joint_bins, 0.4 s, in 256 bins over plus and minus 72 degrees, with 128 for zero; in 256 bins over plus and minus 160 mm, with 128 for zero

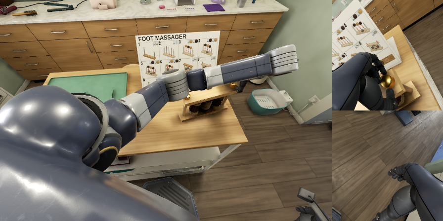R joints 35 -10 0 136 0 -100 0, 276 -330 888, -17 12 -98, 80 -56 -21, 96, tips 15 -12 123, 21 106 124, 4 106 125, -13 107 122, -28 104 102. L joints -7 76 -59 55 21 -109 90, 614 27 1015, 0 0 -100, -67 -74 0, 20, tips 17 -23 107, 17 -71 108, 6 -43 74, -10 -40 66, -21 -39 59. Torso joints 596. Base. Head 33 56. Camera 93 38 1446, 47 31 -83, 55 -83 0

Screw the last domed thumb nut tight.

128 128 128 128 128 128 128 255 128 128 128 128 128 128 128 128 128 128 128 128 128 128 128 128 128 128 128 128 128 128 33 129 123 128 129 132 128 128 128 128 128 128 128 128 128 128 128 128 128 128 128 128
